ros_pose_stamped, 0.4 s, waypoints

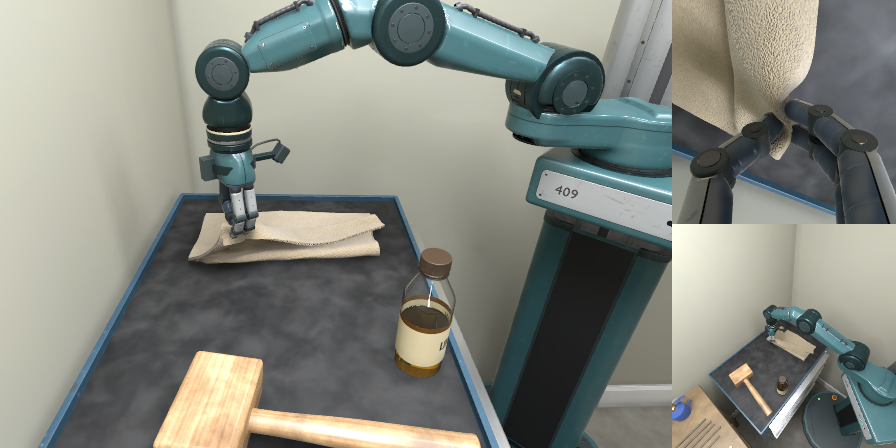R 495 -400 977, 0 0 -100, 18 98 0, 1, tips 0 -8 123, 10 7 124, -10 8 124. Camera 838 87 1316, -66 -56 -50, -66 75 4
pose: {position: {x: 0.4953, y: -0.3996, z: 0.9767}, orientation: {x: 0.091, y: 0.996, z: -0.001, w: 0.000}}
gripper: {position: 0.0006}
thumb: {thumb_x: 0.0000, thumb_y: -0.0075, thumb_z: 0.1232}
index: {index_x: 0.0097, index_y: 0.0072, index_z: 0.1238}
middle: {middle_x: -0.0097, middle_y: 0.0078, middle_z: 0.1240}

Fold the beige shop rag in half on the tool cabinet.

pose: {position: {x: 0.4712, y: -0.4477, z: 0.9967}, orientation: {x: 0.223, y: 0.975, z: -0.009, w: 0.018}}
gripper: {position: 0.0000}
thumb: {thumb_x: 0.0000, thumb_y: 0.0063, thumb_z: 0.1166}
index: {index_x: 0.0097, index_y: -0.0024, index_z: 0.1196}
middle: {middle_x: -0.0097, middle_y: -0.0023, middle_z: 0.1200}
